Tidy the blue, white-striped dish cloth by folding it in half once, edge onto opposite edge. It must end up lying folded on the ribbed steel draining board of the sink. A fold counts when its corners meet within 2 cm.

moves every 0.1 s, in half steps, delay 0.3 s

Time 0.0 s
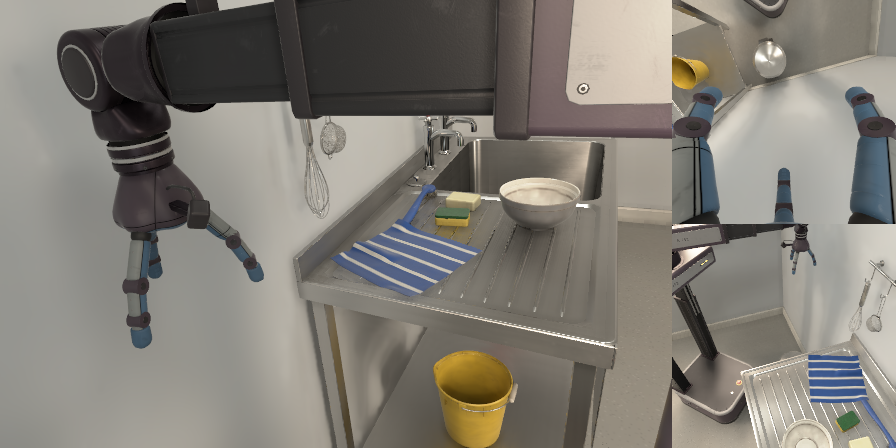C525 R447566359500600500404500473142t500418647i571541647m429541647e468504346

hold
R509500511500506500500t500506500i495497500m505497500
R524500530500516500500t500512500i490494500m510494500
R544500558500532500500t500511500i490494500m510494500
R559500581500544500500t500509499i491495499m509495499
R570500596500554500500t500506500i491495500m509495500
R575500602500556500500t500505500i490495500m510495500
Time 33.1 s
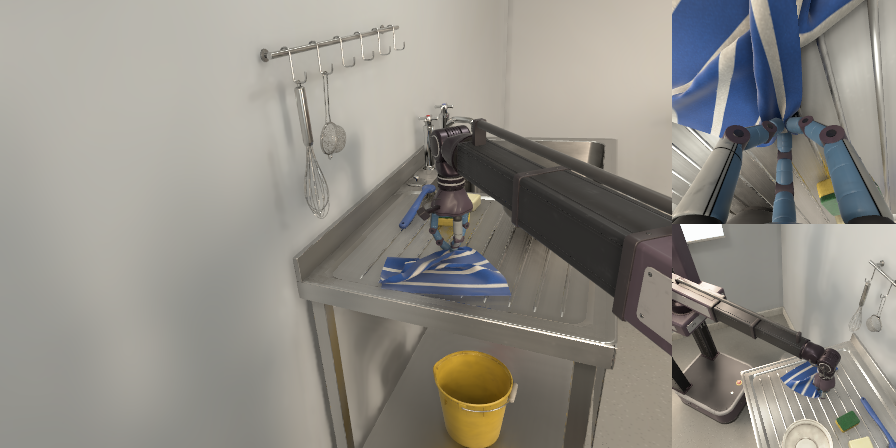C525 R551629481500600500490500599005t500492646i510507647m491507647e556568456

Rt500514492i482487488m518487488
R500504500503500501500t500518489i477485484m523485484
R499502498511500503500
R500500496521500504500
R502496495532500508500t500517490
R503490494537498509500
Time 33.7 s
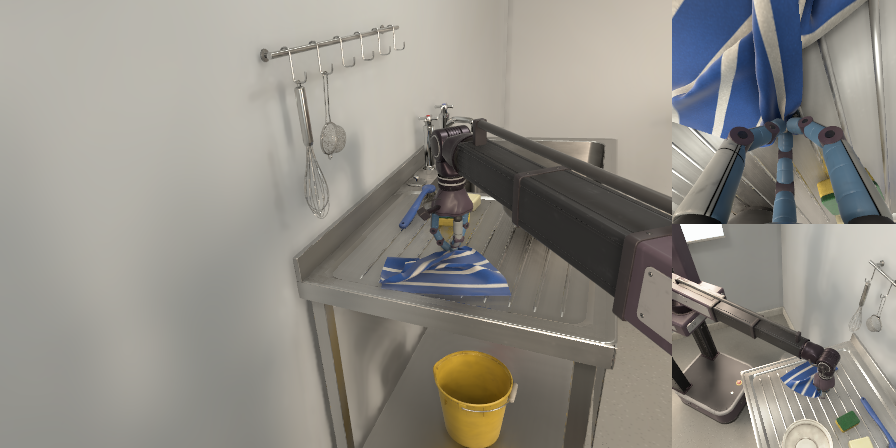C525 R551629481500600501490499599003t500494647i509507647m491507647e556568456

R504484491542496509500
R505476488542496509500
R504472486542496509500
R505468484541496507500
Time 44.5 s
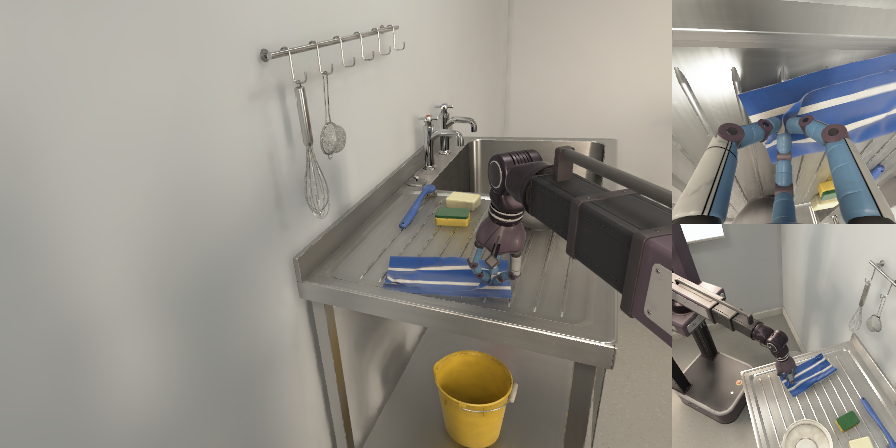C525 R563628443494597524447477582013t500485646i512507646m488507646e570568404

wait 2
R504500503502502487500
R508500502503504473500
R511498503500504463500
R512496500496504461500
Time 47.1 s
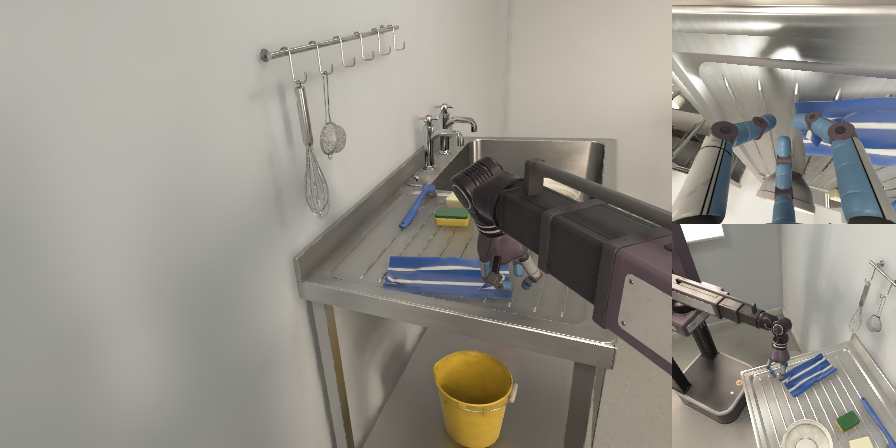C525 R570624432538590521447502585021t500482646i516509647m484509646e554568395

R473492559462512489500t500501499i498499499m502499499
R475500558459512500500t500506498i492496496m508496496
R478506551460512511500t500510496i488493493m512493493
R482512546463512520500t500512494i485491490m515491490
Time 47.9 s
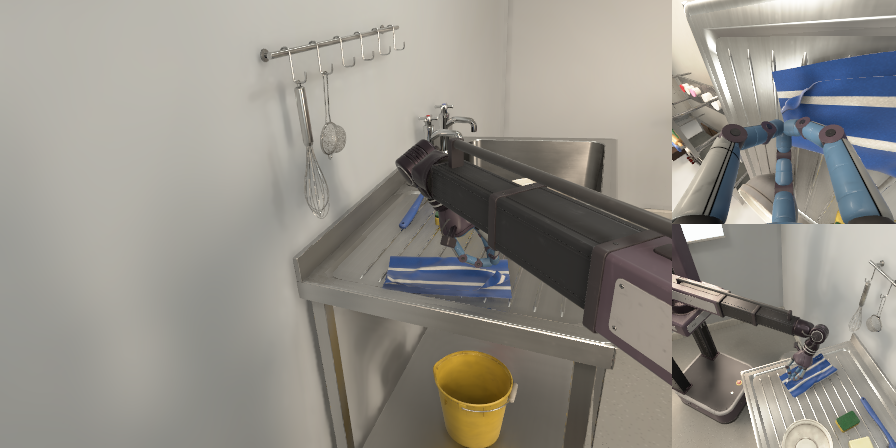C525 R562621448549585482458541581000t500493644i506503643m494503643e540568437

R512522489502504540500
R515518478508504535500
R517514472509504525500
R516508468509502516500
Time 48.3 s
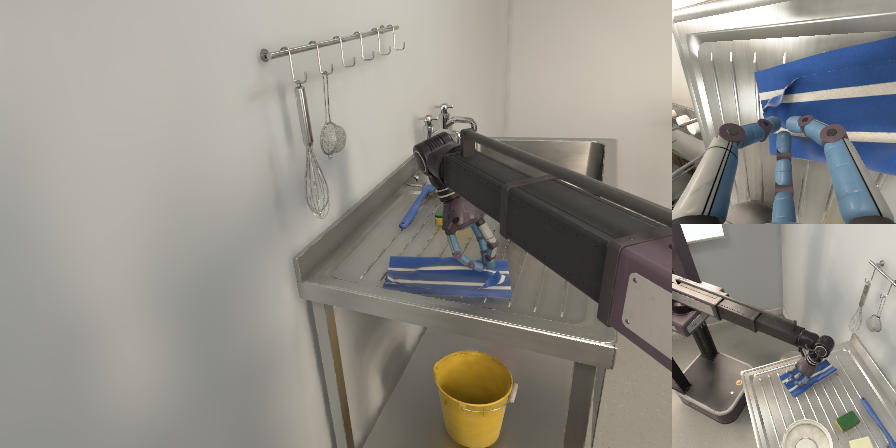C525 R561625450530591472453539579009t500487647i510506646m490506646e548568443

R516504468507500508500
R516502468505500504500
R518500467
R516500468
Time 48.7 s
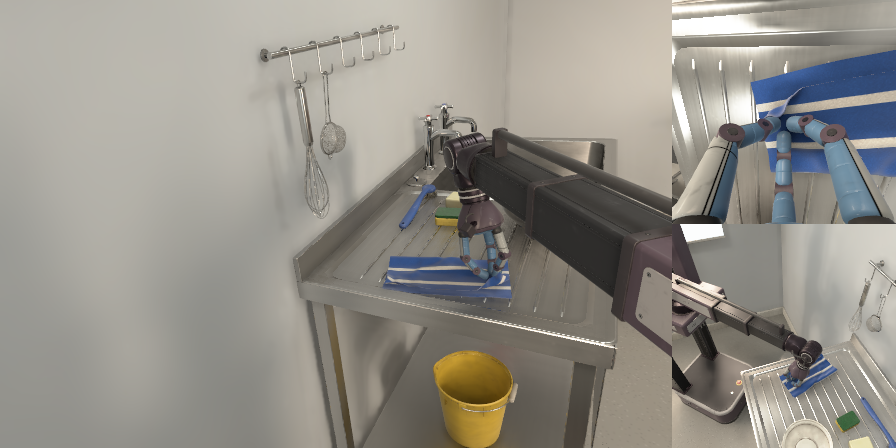C525 R563627446513596476449528581009t500487647i511506647m489506647e559568437

R514500472
R511500478
hold
hold
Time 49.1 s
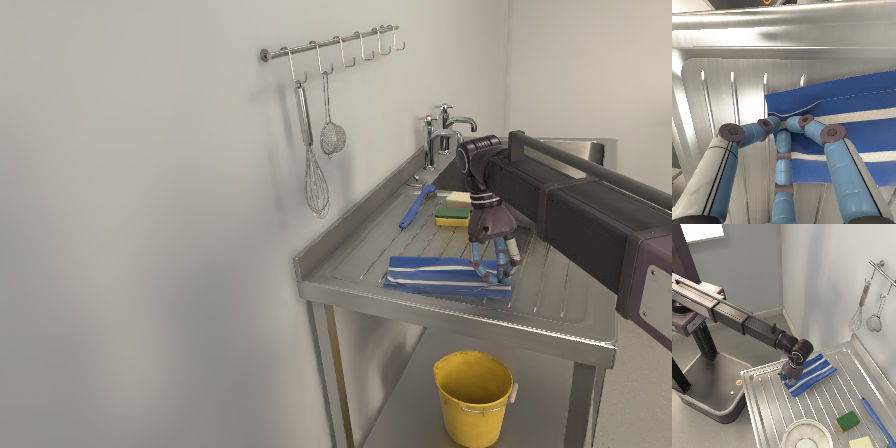C525 R566628440511597478448525582009t500487647i511506647m489506647e563568430

hold
hold
R500496500
R500482500e500482500
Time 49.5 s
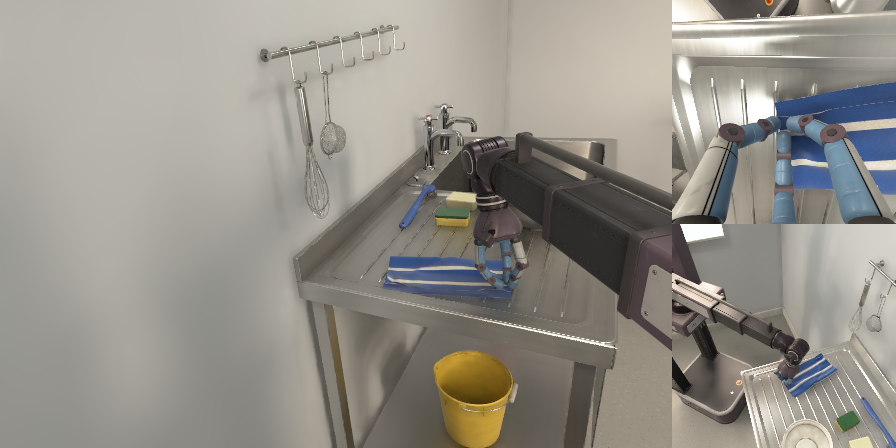C525 R567628438511597478448525582009t500487647i511506647m489506647e564568427

R500464500e500464500
R500448500e500452500
R500444500e500446500
R500452500e500452500
R500470500e500470500
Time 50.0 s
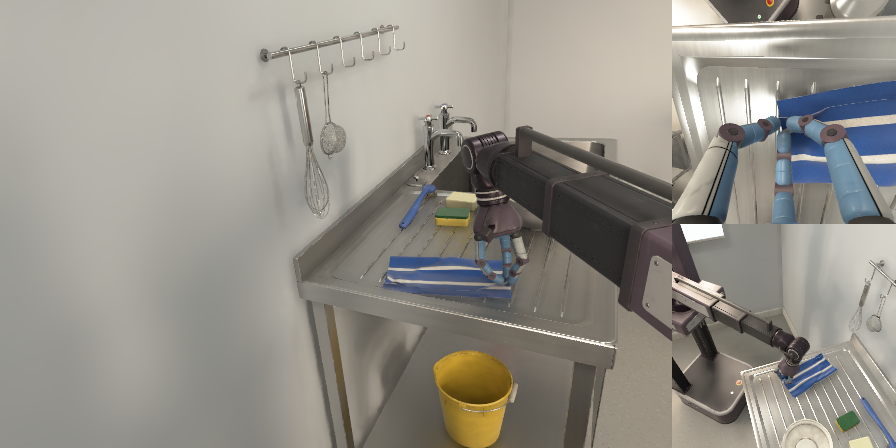C525 R567624438511597478448525582009t500487647i511506647m489506647e564566427

hold
hold
hold
hold
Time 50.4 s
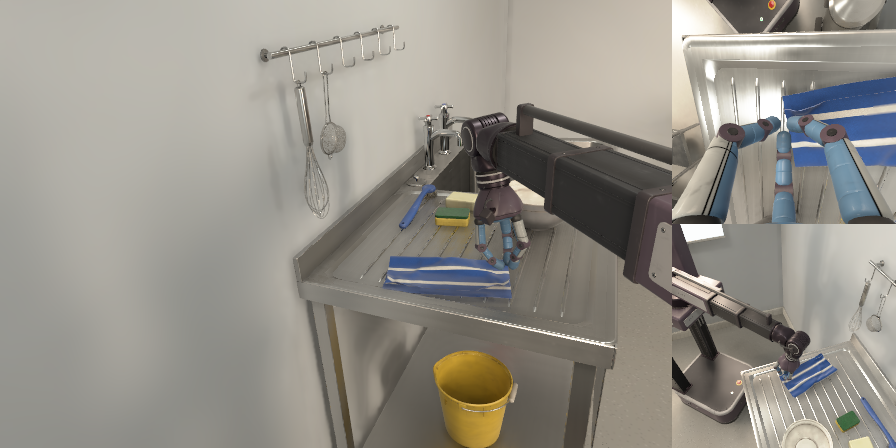C525 R567617438511597478448525582009t500487647i511506647m489506647e564557427

hold
R498506501513502507500t500497500i503502500m497502500
R499510503526504510500
R499512503537506516500
R499506503537506516500
R499504503526504513500
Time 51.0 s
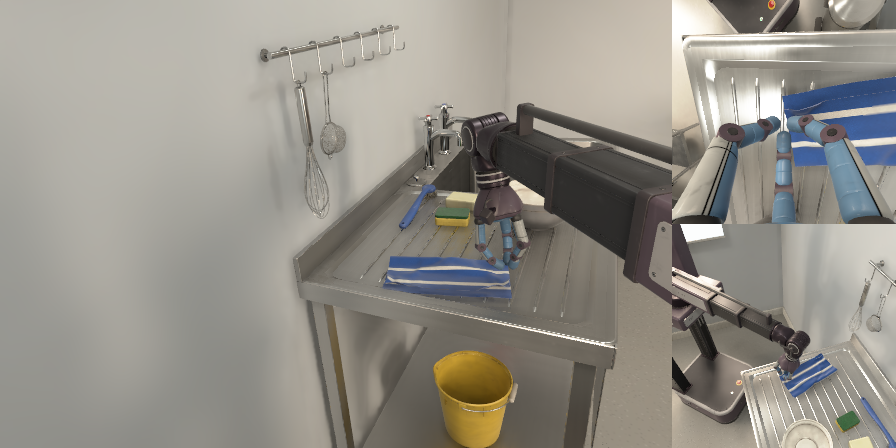C525 R567617438510597479448523582010t500486647i511506647m489506647e565557426

hold
hold
hold
hold
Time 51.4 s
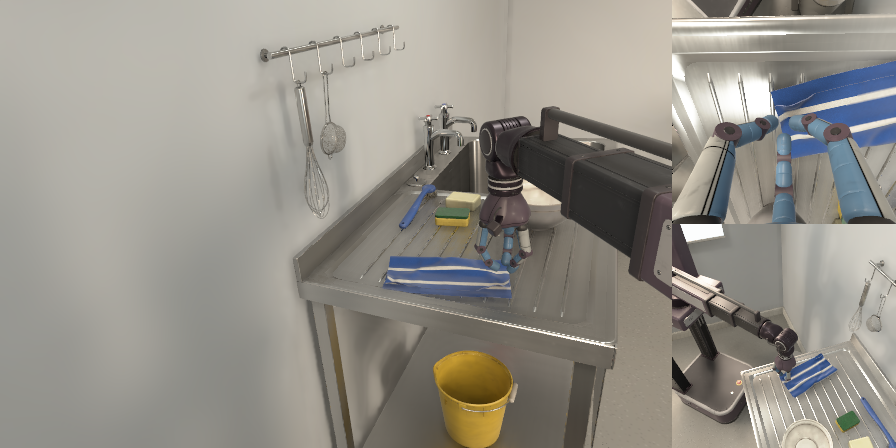C525 R567618439501600498450502586016t500484647i513508647m487508647e570557415

R500500500
R500510500e499510498
R500526500e499526498
R500542500e499542498
R500548500e499548498
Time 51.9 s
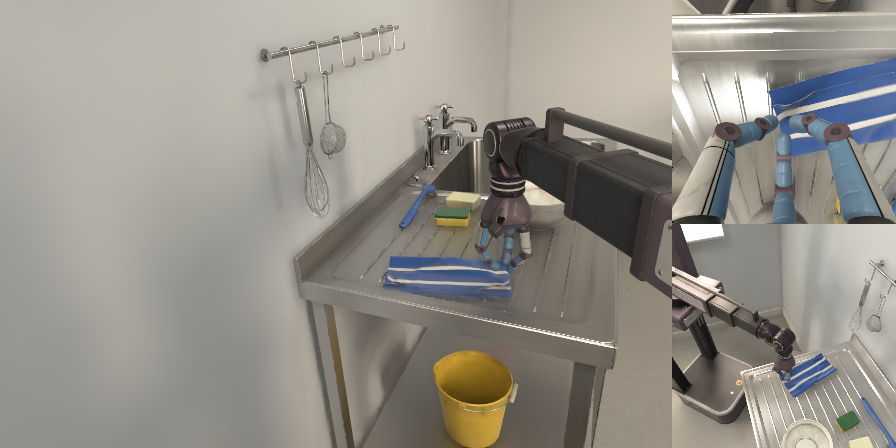C525 R567619439500600500450500587016t500484647i514508647m487508647e570557414

R500542500e499542498
hold
hold
hold
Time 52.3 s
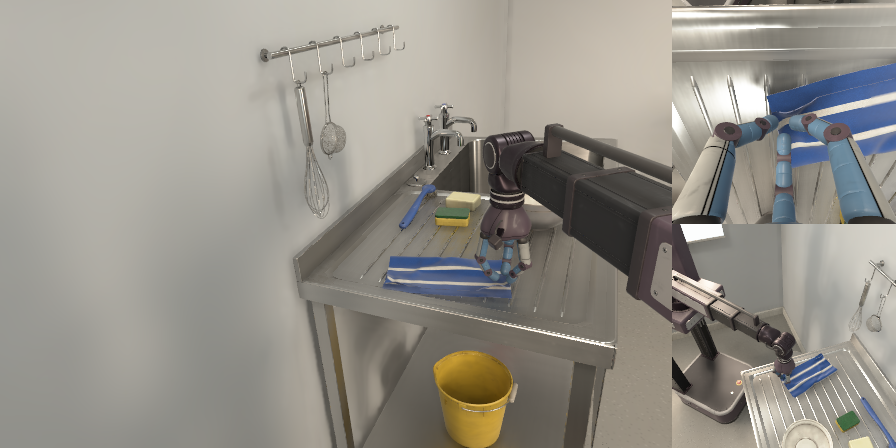C525 R567625439500600500450500586016t500484647i514508647m487508647e570563414

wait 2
R500502500
R500504500
R500508500
R500510500
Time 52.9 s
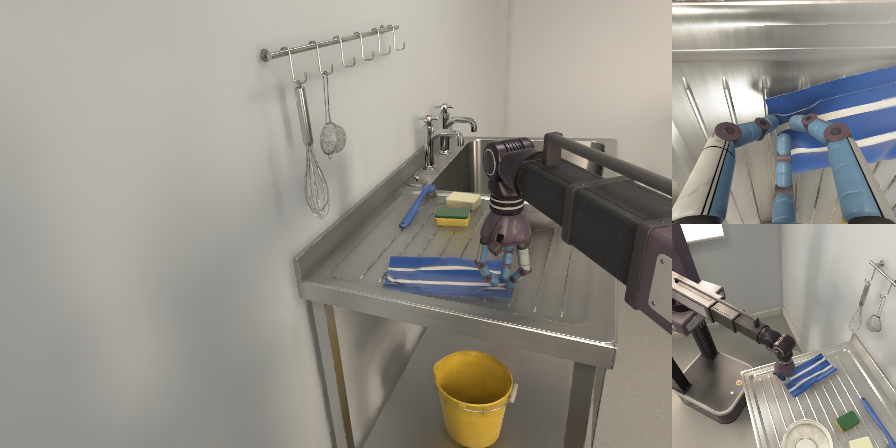C525 R567627439500600500450500586016t500484647i514508647m487508647e570566414

R500510500
R500508500
R500508500
hold
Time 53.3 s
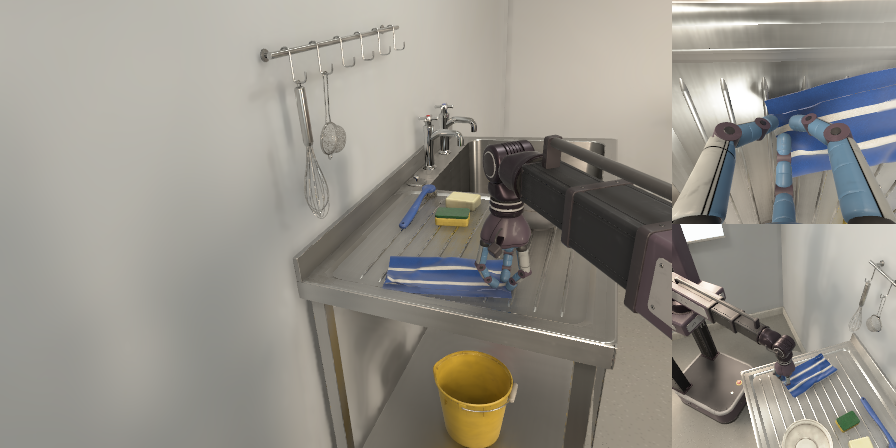C525 R567629439500600500450500586016t500484647i514508647m487508647e570567414

R501500502m499501501
R499500503m498501502
Ri502501501m497501502
Rt500498501i502501501
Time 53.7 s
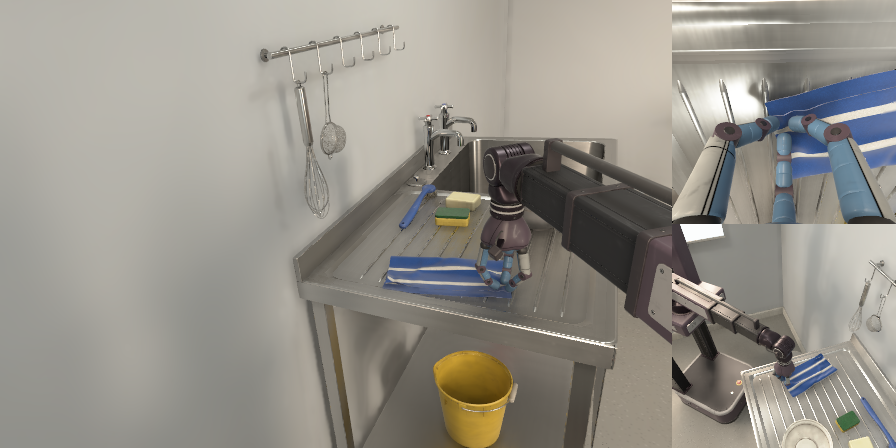C525 R567630439500600500450500586013t500485646i512508646m488507645e570568414

Rm496502502
hold
Ri502501501
Rm495502502
Rt500497502i503501502
Rm495503503
Ri503502502m495503503
hold
Rm495503503
Rt500496502m494503503
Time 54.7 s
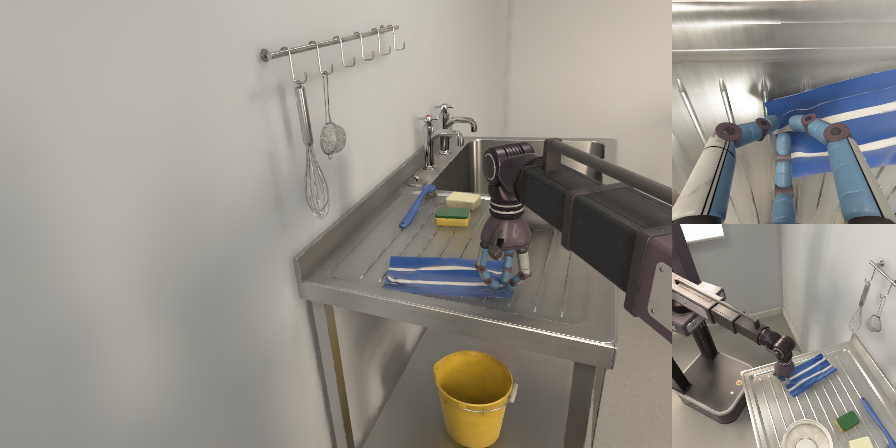C525 R567629439500600500450500586015t500485647i513508646m487507646e570568414

hold
hold
Ri504502502m494504503
Rm493504503
Rt500495502
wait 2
R501494502m493504503e500492500
R501480502i505503502e500478500
R501462502e500462500
R500448500t500499500i500500499m498501501e500450500
R499448498t500503499i497498499m504498499e500450500
R500462500i497498499m505497498e500462500
R500482500t500503499i498499499
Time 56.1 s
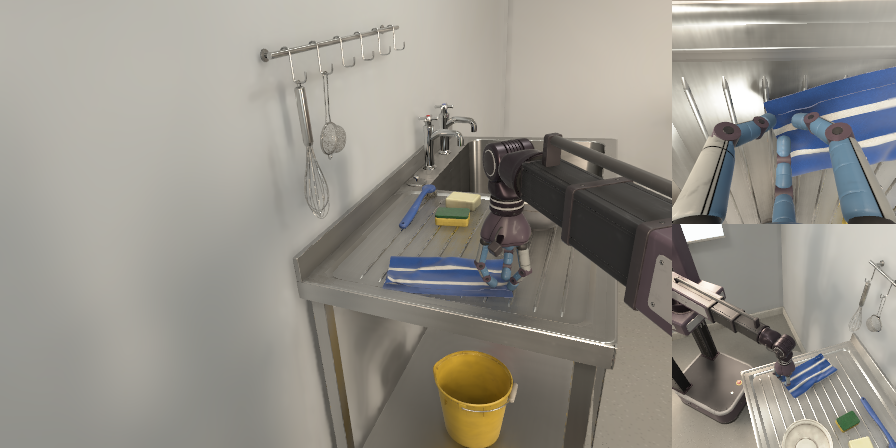C525 R567627439500600500450500586025t500481648i517510648m481511649e570565414

hold
Rm501499499
hold
hold
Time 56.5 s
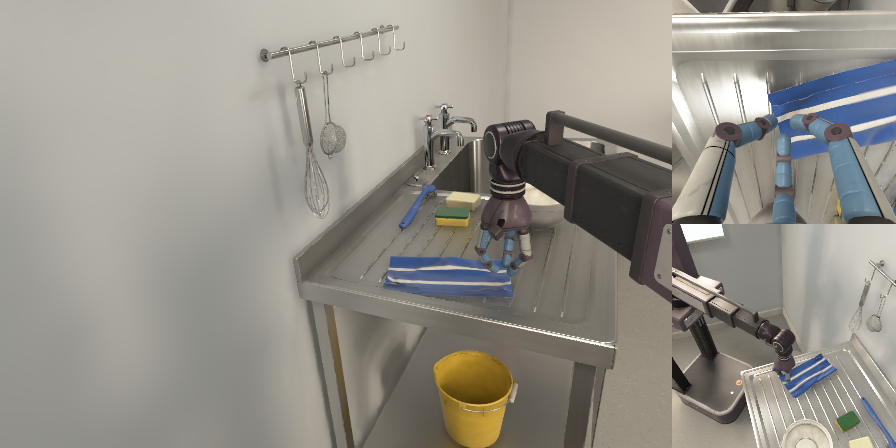C525 R567619439500600500450500586018t500483647i515508647m485509647e570558414

R500498500
R500488500e500488500
R500472500e500472500
R500454500e500458500
R500440500e500448500
R500432500e500444500
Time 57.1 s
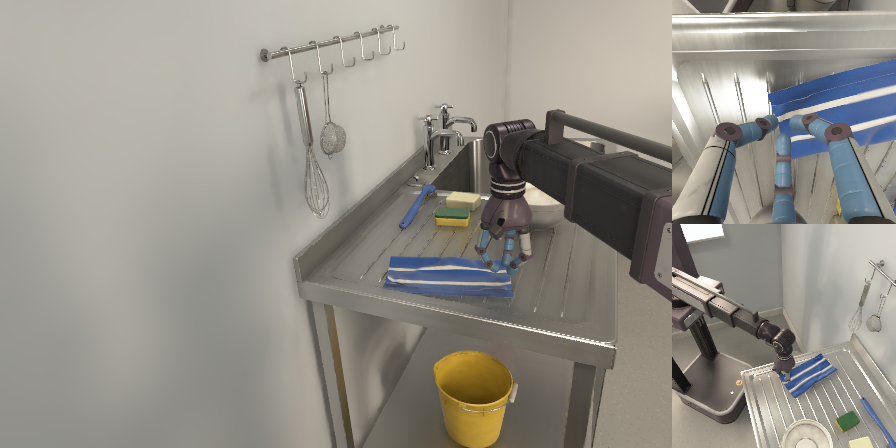C525 R567619439500600500450500586016t500484647i514508646m486508646e570558414

R500432500e500444500
R500432500e500444500
R500432500e500444500
R500430500e500444500
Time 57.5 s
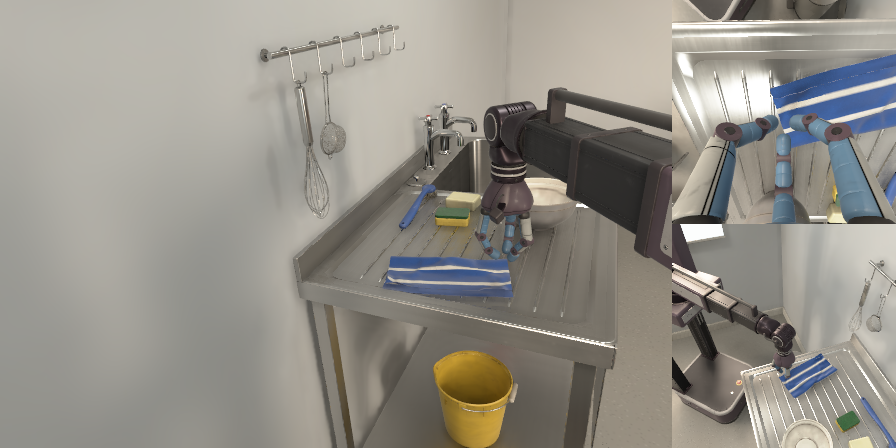C525 R567611439500600500450500586016t500484647i514508646m486508646e570549414

R500432500e500444500
R500432500e500444500
R500440500e498444501
R500452500e498452501
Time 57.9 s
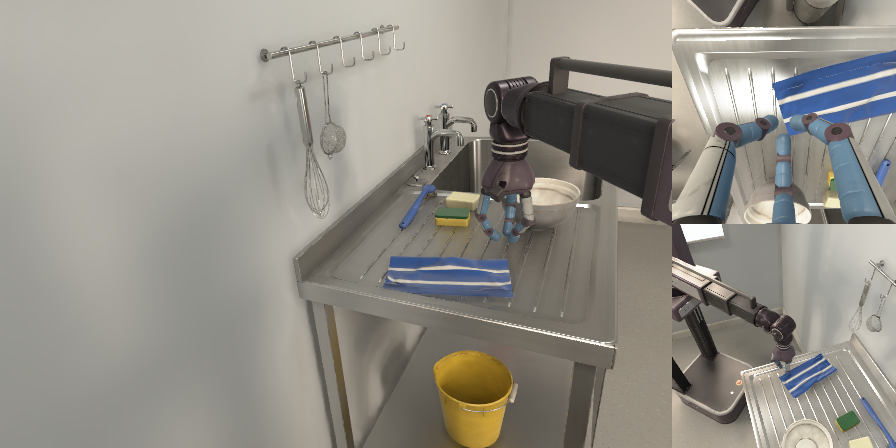C525 R567601439500600500450500586016t500484647i514508646m486508646e570539414

hold
hold
hold
hold
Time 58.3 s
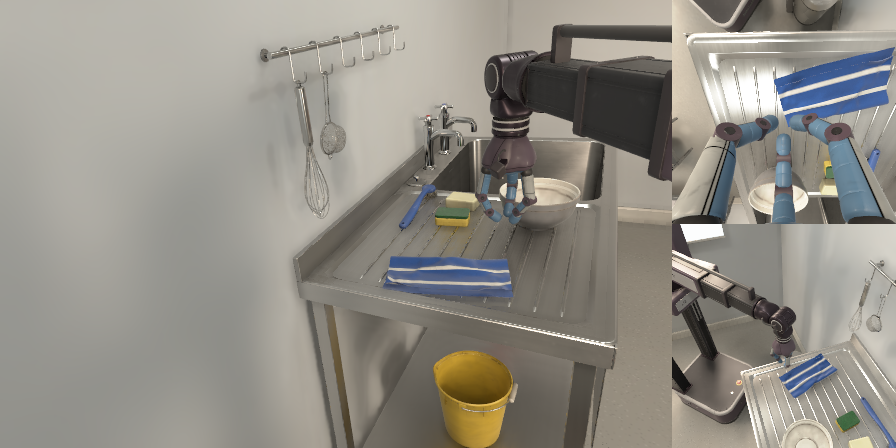C525 R567591439500600500450500586016t500484647i514508646m486508646e570529414

hold
R524500473t500497500i502501500m498502500
R549500445t500492500i507504500m493504500
R570500420t500487500i511507500m489507500
R572498419t500486499i513507500m488507500
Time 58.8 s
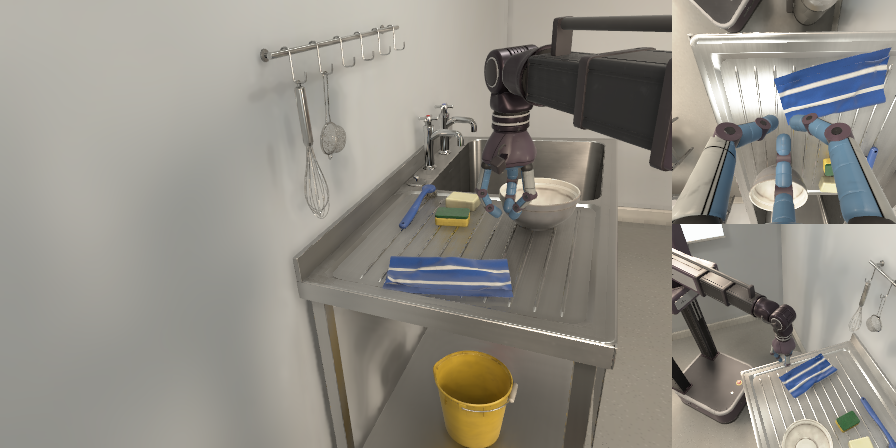C525 R567590439500600500450500586016t500484647i514508646m486508646e570528414

R548500443i509505500
R526500472t500495500m495503500
hold
hold
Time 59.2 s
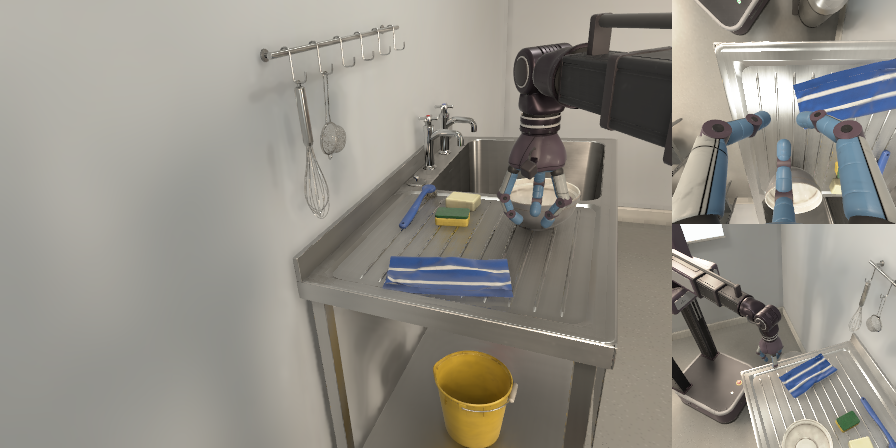C525 R577590428499600500450500586039t500472647i524514646m477513646e579528403

hold
hold
hold
hold
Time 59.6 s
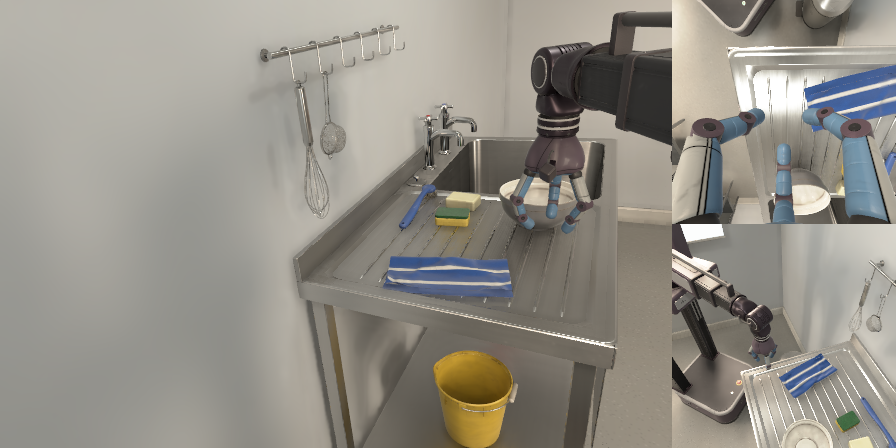C525 R580590424500600500450500586050t500467647i528516646m472516646e582528399

hold
hold
hold
hold
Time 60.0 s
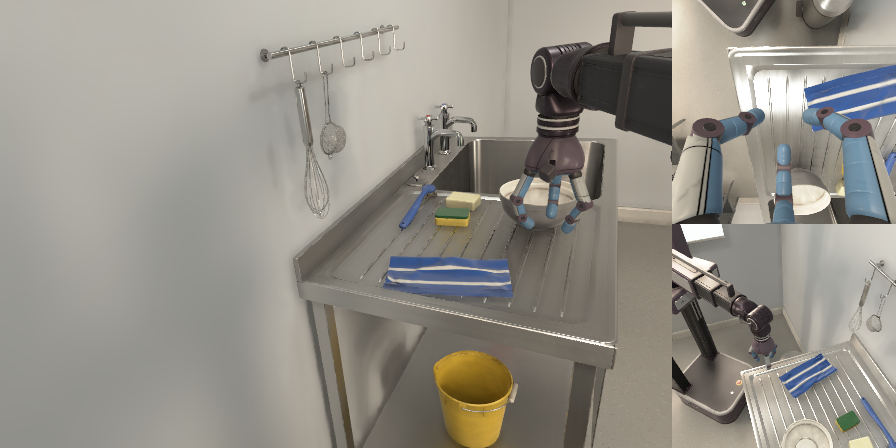C525 R580590424500600500450500586050t500467647i528516646m472516646e581528400

hold
hold
hold
hold
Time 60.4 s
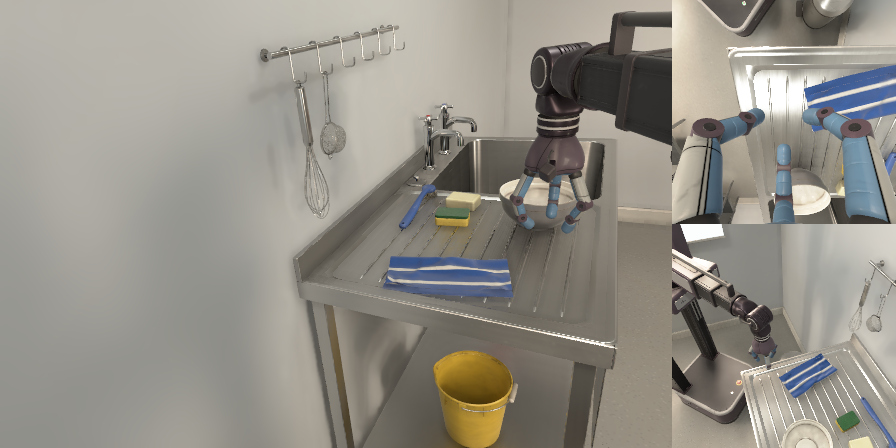C525 R580590424500600500450500586050t500467647i528516646m472516646e581528400

done
